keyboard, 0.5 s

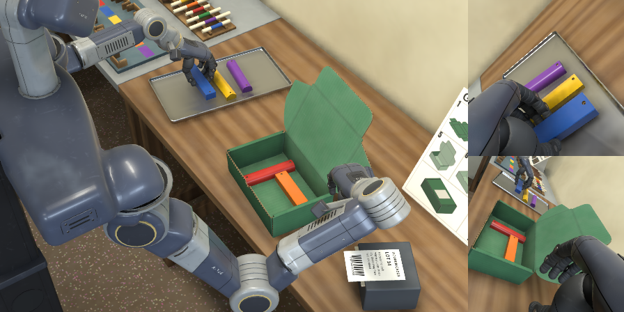R 178 1075 945, -5 97 25, -19 -26 95, 39, tips 15 20 124, 21 74 125, 4 74 126, -13 75 122, -27 77 110. L -132 1216 1523, 0 100 0, -92 1 -39, 25, tips 16 -28 124, 21 -68 126, 4 -68 125, -13 -67 121, -27 -65 109. Base. Camera 1259, -2 70 71, 100 3 0

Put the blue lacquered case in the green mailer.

R> x1 L> r11 x15 thumb -1 0 -1
